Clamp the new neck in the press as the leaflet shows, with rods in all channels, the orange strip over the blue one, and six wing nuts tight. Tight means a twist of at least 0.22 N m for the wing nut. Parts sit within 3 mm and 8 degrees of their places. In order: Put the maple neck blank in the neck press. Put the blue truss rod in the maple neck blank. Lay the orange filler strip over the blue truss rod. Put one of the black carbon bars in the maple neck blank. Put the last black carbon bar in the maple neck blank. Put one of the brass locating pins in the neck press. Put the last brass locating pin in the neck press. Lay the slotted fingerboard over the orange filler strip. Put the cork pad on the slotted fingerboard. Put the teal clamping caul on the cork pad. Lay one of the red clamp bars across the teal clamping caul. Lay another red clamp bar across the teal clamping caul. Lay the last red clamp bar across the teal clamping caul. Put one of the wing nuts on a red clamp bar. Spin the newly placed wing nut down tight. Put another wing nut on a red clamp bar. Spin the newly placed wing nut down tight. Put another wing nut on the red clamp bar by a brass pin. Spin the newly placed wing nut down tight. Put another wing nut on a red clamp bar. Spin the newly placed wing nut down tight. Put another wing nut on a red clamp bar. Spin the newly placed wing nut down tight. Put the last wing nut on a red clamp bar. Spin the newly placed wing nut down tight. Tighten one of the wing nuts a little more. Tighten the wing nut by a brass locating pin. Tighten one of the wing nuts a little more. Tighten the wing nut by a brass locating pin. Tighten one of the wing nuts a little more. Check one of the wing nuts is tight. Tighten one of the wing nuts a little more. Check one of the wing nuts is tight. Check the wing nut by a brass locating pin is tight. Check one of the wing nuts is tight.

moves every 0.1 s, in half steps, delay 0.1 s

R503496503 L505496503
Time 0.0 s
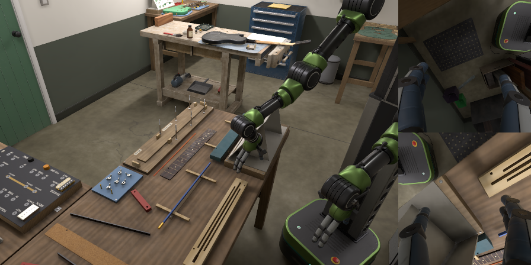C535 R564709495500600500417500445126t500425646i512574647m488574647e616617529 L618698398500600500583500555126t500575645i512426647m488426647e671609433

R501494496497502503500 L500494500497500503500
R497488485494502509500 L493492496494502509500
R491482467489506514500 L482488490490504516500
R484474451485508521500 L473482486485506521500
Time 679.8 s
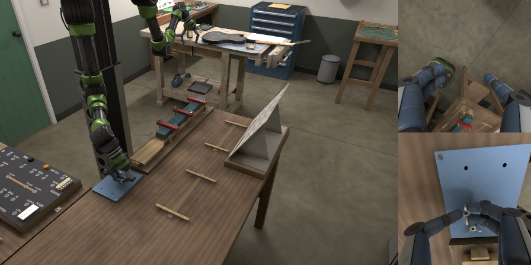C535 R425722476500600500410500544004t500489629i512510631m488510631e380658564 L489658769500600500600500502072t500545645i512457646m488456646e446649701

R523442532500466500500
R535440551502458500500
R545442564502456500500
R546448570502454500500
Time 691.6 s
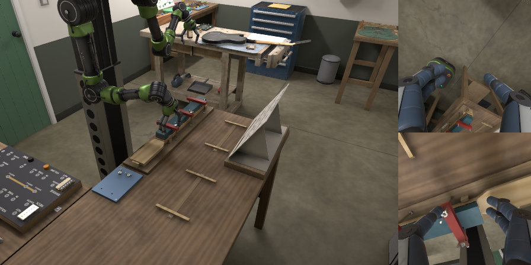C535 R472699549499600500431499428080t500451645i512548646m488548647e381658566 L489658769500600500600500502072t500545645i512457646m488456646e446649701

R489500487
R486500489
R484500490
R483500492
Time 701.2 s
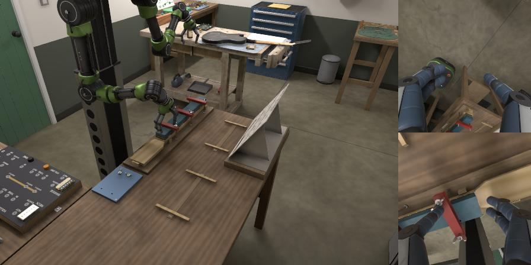C535 R467699553499600500431499428079t500452645i512548646m488548647e375658568 L489658769500600500600500502072t500545645i512457646m488456646e446649701

R517498498t500494500
R518498494
R516500491
R515500489
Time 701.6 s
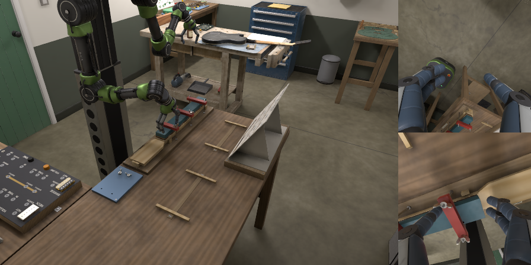C535 R469699553499600500431499427082t500449645i512548646m488548647e377658567 L489658769500600500600500502072t500545645i512457646m488456646e446649701

R513500487
R511498488t500500499
Rt500501500
Rt500503500
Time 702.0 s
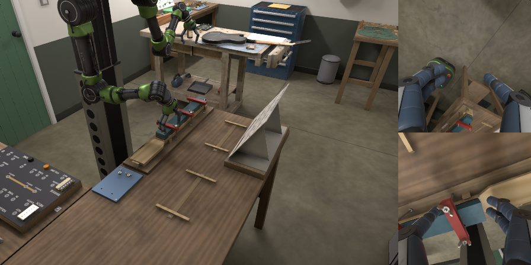C535 R472699552499600500431499427085t500446645i512548646m488548647e379658566 L489658769500600500600500502072t500545645i512457646m488456646e446649701

hold
Rt500504501
Rt500504501
Rt500505501
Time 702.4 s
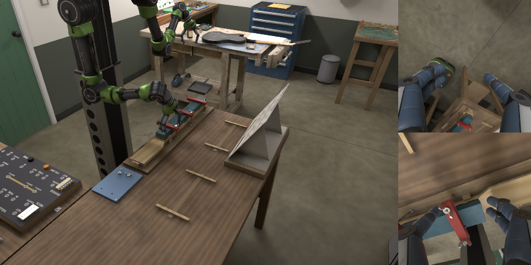C535 R472699552499600500431499427083t500448645i512548646m488548647e380658566 L489658769500600500600500502072t500545645i512457646m488456646e446649701

R498500491
R499500487t500505500
R500500484
R498500483t500505500
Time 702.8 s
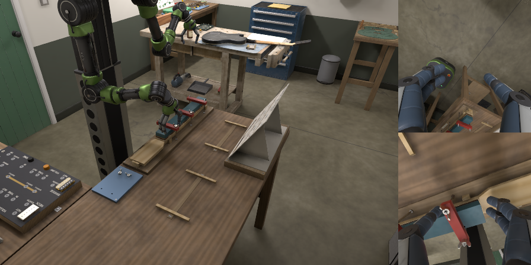C535 R472699551499600500431499427082t500449646i512548646m488548647e380658566 L489658769500600500600500502072t500545645i512457646m488456646e446649701

R496500483
R491500484
R489500485t500505500
R487500487
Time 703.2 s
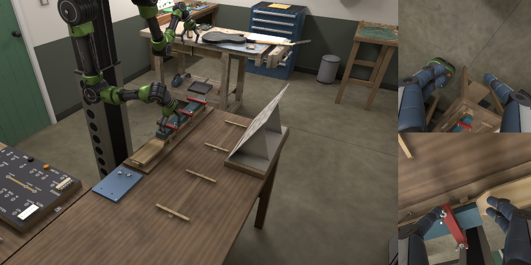C535 R472699548499600500431499428081t500450645i512548646m488548647e380658566 L489658769500600500600500502072t500545645i512457646m488456646e446649701

R484500488
R484500490t500505500
R481500494
R481500496
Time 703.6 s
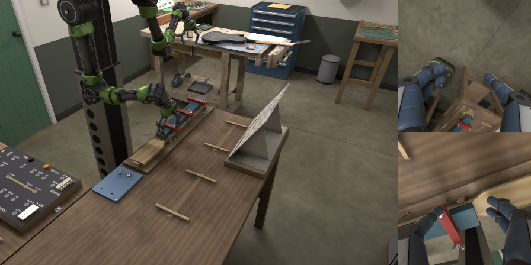C535 R470699546500600500431499428080t500451645i512548646m488548647e380658566 L489658769500600500600500502072t500545645i512457646m488456646e446649701

R480500497
R482500500
R481500504t500502500
R482500506
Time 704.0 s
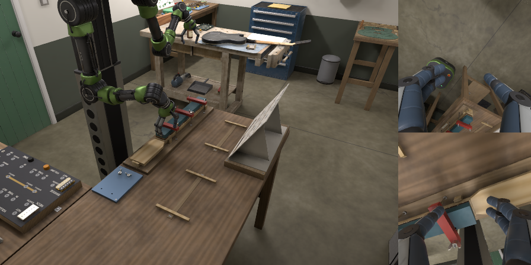C535 R468699546499600500431499428078t500453645i512548646m488548647e378658567 L489658769500600500600500502072t500545645i512457646m488456646e446649701

R484500509t500500501
R485500511
R489500514t500499500
R491500514t500498500
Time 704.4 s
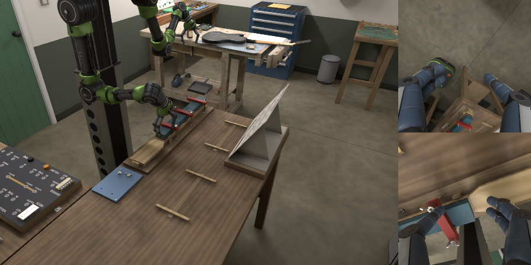C535 R465700547499600500431499428077t500454646i512548646m488548647e375658568 L489658769500600500600500502072t500545645i512457646m488456646e446649701

R493500515
R496500516t500497500
R499500514t500496500
R503500515t500496499
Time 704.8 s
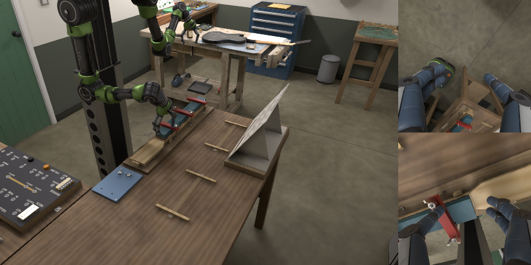C535 R465700550499600499431499428077t500454646i512548646m488548647e374658568 L489658769500600500600500502072t500545645i512457646m488456646e446649701

R505500513t500495499
R507500514
R509500512
R512498509t500494500
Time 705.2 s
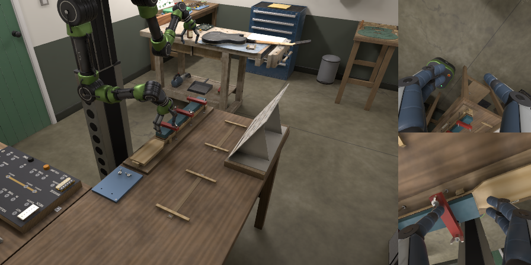C535 R466700552499600499431499428078t500453645i512548646m488548647e374658568 L489658769500600500600500502072t500545645i512457646m488456646e446649701

R513498505
R516498504t500493500
R516498500
R517500496
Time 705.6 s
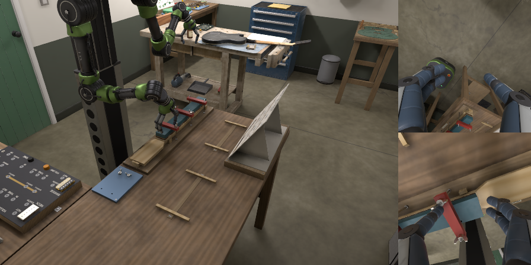C535 R468700553499600500431499427080t500451646i512548646m488548647e375658568 L489658769500600500600500502072t500545645i512457646m488456646e446649701

R518500494
R514500491
R513500489
R512500484t500499499
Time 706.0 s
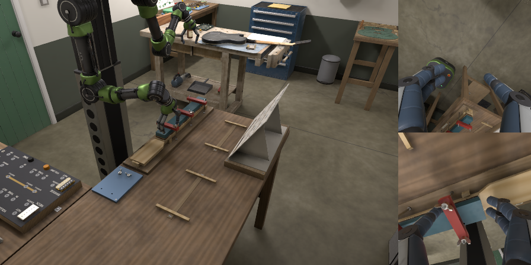C535 R470700553499600500431499427084t500448645i512548646m488548647e377658567 L489658769500600500600500502072t500545645i512457646m488456646e446649701

R510500484t500501500
R506500483t500502500
R504500482t500503500
R500498482t500504500
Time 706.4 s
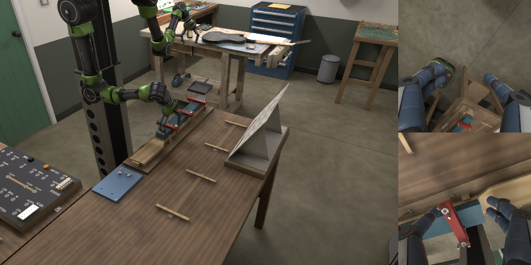C535 R471700551499600500431499427085t500446645i512548646m488548647e379658566 L489658769500600500600500502072t500545645i512457646m488456646e446649701

R498498481t500505500
R496498483t500506500
R494498482
R491498484t500508501
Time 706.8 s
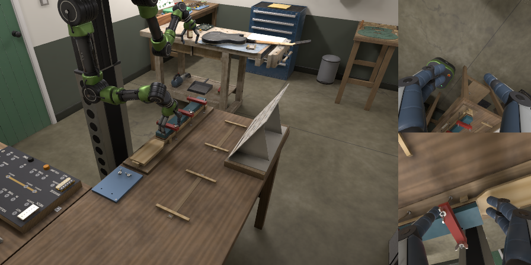C535 R471700549499600500431499427085t500446645i512548646m488548647e380658566 L489658769500600500600500502072t500545645i512457646m488456646e446649701

R489498485
R485498486t500510501
R482498488t500511501
R482498490t500513501
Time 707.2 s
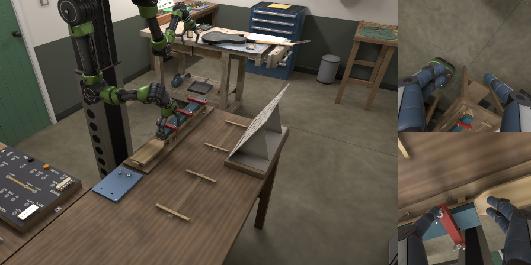C535 R470700547500600500431500427086t500445645i512548646m488548647e380658566 L489658769500600500600500502072t500545645i512457646m488456646e446649701

R479498493t500514501
R479498495t500515501
R476498499t500517500
R475500502t500518500
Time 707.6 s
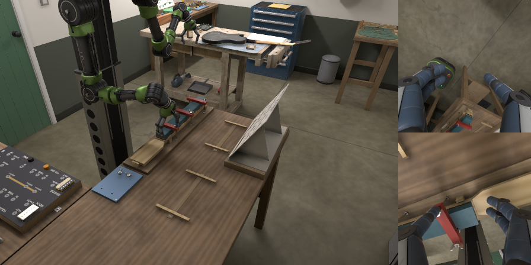C535 R469700547500600500430500428087t500444645i512548646m488548647e378658567 L489658769500600500600500502072t500545645i512457646m488456646e446649701

R494498499500500500500t500520500
R496498499t500521500
Rt500522500
Rt500518499
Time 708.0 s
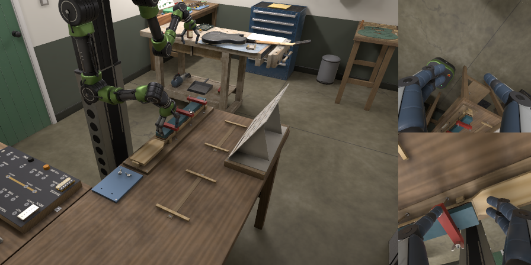C535 R469699547500600499429500429079t500452645i512548646m488548647e377658567 L489658769500600500600500502072t500545645i512457646m488456646e446649701

Rt500513499
Rt500506500
Rt500494501
R500500498t500487501
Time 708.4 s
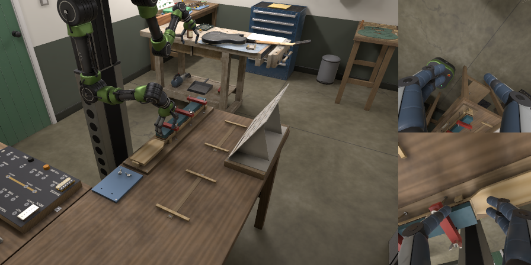C535 R468699547500600499430499429065t500466645i512548646m488548647e377658567 L489658769500600500600500502072t500545645i512457646m488456646e446649701

R501500496t500486500
R501498494t500486500
R503494495t500485500
R505484497t500484500
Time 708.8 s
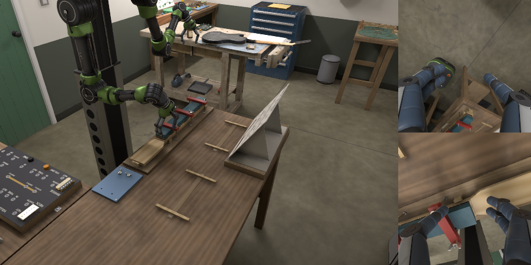C535 R468700546500600499430499428071t500460645i512548646m488548647e378658567 L489658769500600500600500502072t500545645i512457646m488456646e446649701

R504472499t500484499
R502468500
R498466500t500501500
R497474497t500506500
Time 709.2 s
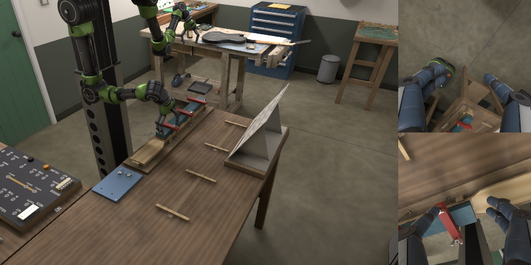C535 R469695546500600499430499428087t500444645i512548646m488548647e379658566 L489658769500600500600500502072t500545645i512457646m488456646e446649701

hold
R497494497t500504500
hold
hold
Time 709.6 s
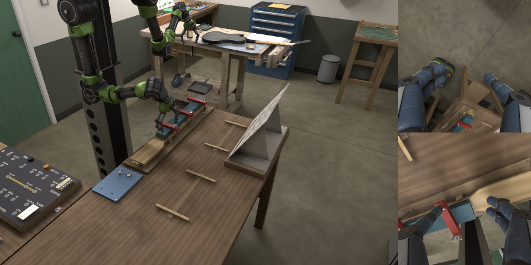C535 R469693545500600499430500428081t500450645i512548646m488548647e380658566 L489658769500600500600500502072t500545645i512457646m488456646e446649701

hold
hold
R488498483t500506498i500494497m500494497
R475498466t500513489i500487489m500488489
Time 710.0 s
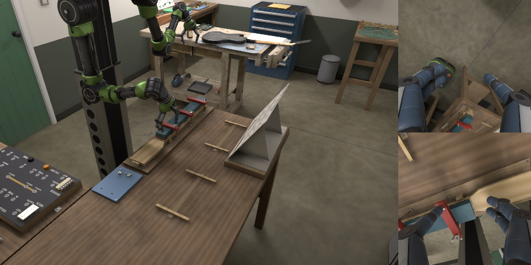C535 R469693546500600499430499428081t500450645i512548646m488548647e380658566 L489658769500600500600500502072t500545645i512457646m488456646e446649701

R458498443500502498500t500513487i500487487m500488487
R443498427502504498500t500513487i500487488m500488487
R429500414t500511492i500489493m500489492
R420504408500504500500t500511496i500489496m500489496
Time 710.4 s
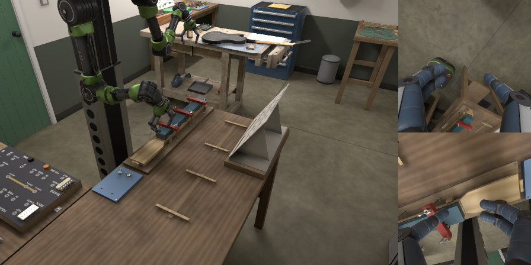C535 R462693536501600500429501429049t500466632i512532633m488532633e378658567 L489658769500600500600500502072t500545645i512457646m488456646e446649701

R415512407500504500500t500510499i500491499m500490499
R412520408500506502500t500506500m500495500
R417528407t500505500i500495500m500495500
R423536405t500502499i500498499m500498499
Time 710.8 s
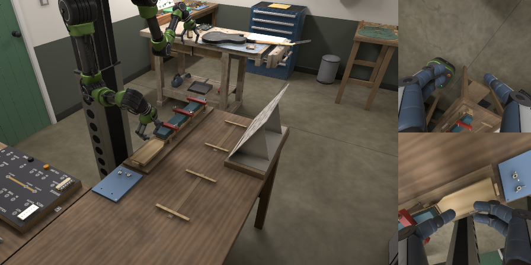C535 R449695521501600501428501431028t500477630i512522631m488522631e377658568 L489658769500600500600500502072t500545645i512457646m488456646e446649701

R430548404t500504498i500497499m500496499
R435558405t500501500i500499500m500499500
R441568407498498502500t500503499i500498500m500498500
R447572410498496502500t500499501i500500501m500500501
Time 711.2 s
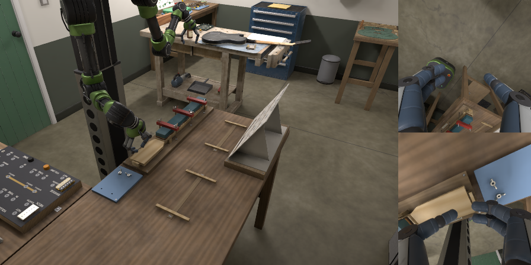C535 R437703505501600501427501432023t500480629i512520630m488519630e379658566 L489658769500600500600500502072t500545645i512457646m488456646e446649701

R453568419498486500500t500500501
R458562431498476500500
R467550447498472500500
R476538462500474500500
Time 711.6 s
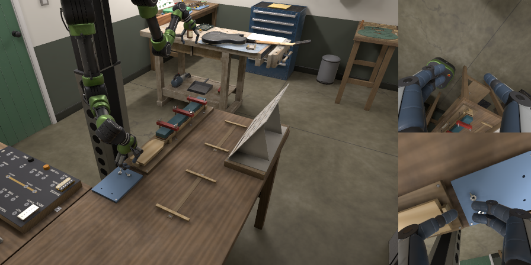C535 R430714492501600501433501425023t500480630i512519631m488519631e382658558 L489658769500600500600500502072t500545645i512457646m488456646e446649701

R485532478500480502500
R490530490500484502500
R495528497
R496524499
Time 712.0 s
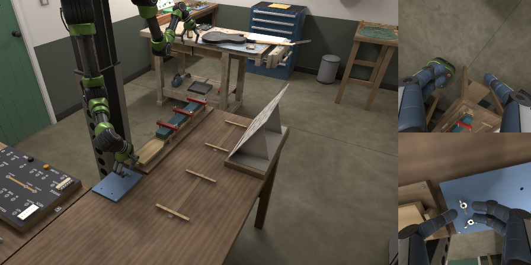C535 R428720488500600501443501418023t500480630i512520631m488519631e384657553 L489658769500600500600500502072t500545645i512457646m488456646e446649701

hold
hold
R498502500
hold
hold
